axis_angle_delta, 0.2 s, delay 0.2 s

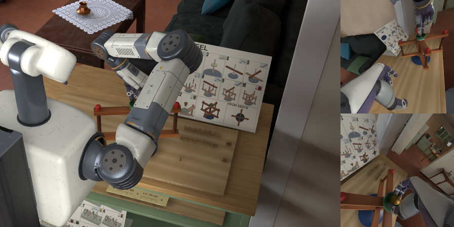R 492 -64 957, 1 0 -100, 14 -99 0, 27, tips 14 24 124, 24 67 125, 5 66 125, -10 43 56, -22 42 51. L 457 253 930, -21 -27 -94, -79 62 0, 46, tips 15 -5 125, 15 -89 126, 6 -43 74, -10 -40 66, -21 -39 59. Base. Camera -631 -614 1928, 72 28 -64, 40 -92 6

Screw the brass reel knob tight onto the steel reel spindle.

right position: 0.0 0.1 0.0; rotation: 0.00 0.00 1.00 49.5; gripper: 3.6; thumb: 0.0 -0.3 0.0; index: 0.0 0.5 0.0; middle: 0.1 0.6 0.0; ring: 0.0 -0.3 0.7; little: 0.0 -0.2 0.6
left position: 0.0 0.0 0.0; gripper: 4.5; thumb: 0.0 0.0 0.0; index: 0.0 0.0 0.0; middle: 0.0 0.0 0.0; ring: 0.0 0.0 0.0; little: 0.0 0.0 0.0
base: 0.0 0.0 0.0
